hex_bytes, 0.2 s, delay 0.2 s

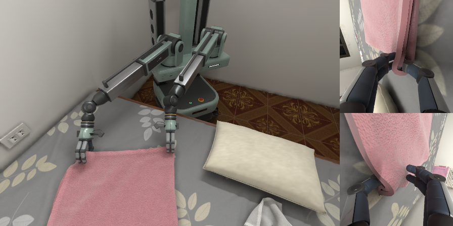R -391 736 393, -1 62 -79, 0 -79 -62, 41, tips 0 -29 145, 12 29 147, -12 29 146. L 11 737 446, 0 60 -80, 0 80 60, 0, tips 0 11 146, 12 -6 147, -12 -7 147. Camera 775, 1 73 69, 100 -1 0

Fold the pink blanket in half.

801827806800800800ACE800800800800800800800800800801800800800800800FFF800800800800800800800800800
